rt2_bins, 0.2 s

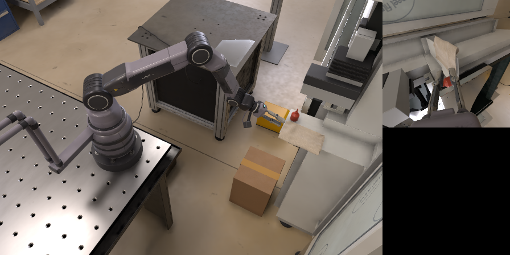R 544 357 138, 88 20 -43, -41 -12 -90, 13. Camera 631 -466 1043, -32 54 -78, 87 49 -1

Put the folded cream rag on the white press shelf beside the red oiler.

0 128 129 133 81 123 156 218
